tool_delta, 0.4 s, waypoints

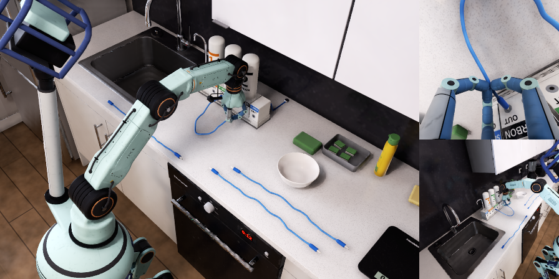R 90 1116 1235, 0 100 0, 37 0 93, 2, tips 0 -9 131, 10 6 133, -7 0 130. Base. Camera 2080, 0 71 71, 100 0 0

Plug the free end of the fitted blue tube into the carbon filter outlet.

R500500500500500500523t500487502i508504499m490510502 B500500500
